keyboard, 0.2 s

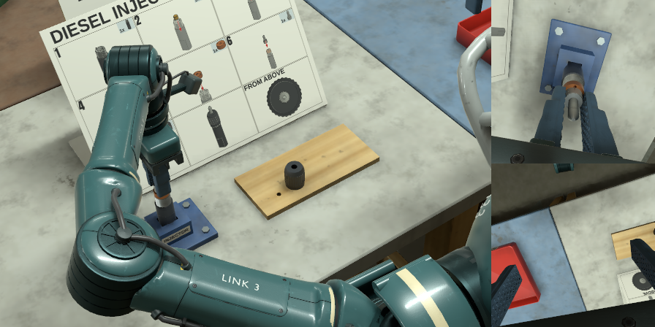R 295 611 886, 0 100 0, -88 0 -47, 110. L -188 853 804, 0 100 0, 53 0 -85, 17. Base. Camera 978, -5 71 70, 100 7 0

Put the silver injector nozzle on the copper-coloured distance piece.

L> f1 x4
